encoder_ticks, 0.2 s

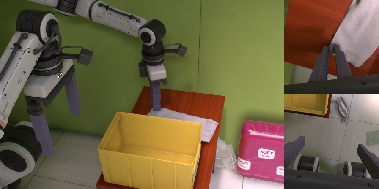R joints 61 3 -65 100 63 -115 84, 371 32 553, 0 0 -100, 0 -100 0, 128. L joints 42 48 -50 75 61 -82 44, 493 389 371, 0 0 -100, 45 -89 0, 16. Torso joints 10. Camera 752 -518 1107, -26 76 -59, 96 28 -6
2742,2084,1310,3188,2761,736,3006,128,2521,2594,1478,2899,2738,1111,2554,16,10

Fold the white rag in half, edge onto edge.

2742,2084,1310,3188,2761,736,3006,128,2526,2600,1481,2911,2742,1100,2558,16,10
